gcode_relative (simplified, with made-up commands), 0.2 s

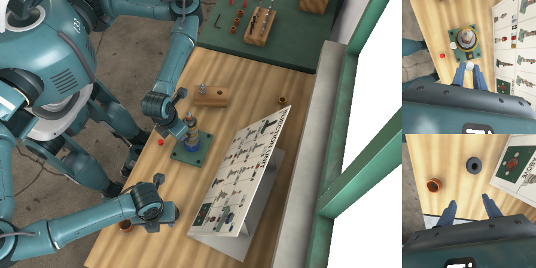R 461 -267 126, 0 0 -100, 91 41 0, 60. L 419 -3 187, 11 24 -97, 91 -42 0, 19. Base. Camera 682 -443 1032, -20 47 -86, 93 36 -2

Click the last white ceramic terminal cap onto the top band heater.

T2 G91 G1 X-0.1 Y0.1 Z-5.9 A0.0 B0.0 C0.5 S0.0
